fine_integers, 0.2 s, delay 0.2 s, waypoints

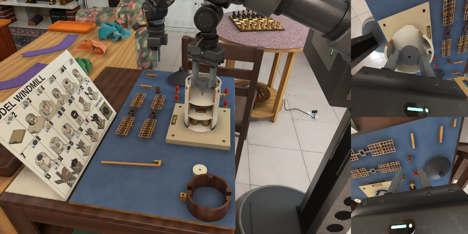R 676 -191 163, 0 0 -100, 3 -100 0, 40. L 469 17 211, 0 0 -100, 87 -48 0, 51. Base. Camera 432 808 661, 13 -78 -61, -99 -17 1
67621,-19123,16256,-31399,-510,11,3992,46874,1711,21106,27059,15948,10,5108,0,0,0

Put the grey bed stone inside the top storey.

67651,-19122,16284,-31405,-511,-86,3992,46838,1686,20045,27060,15947,8,4126,1,0,-2
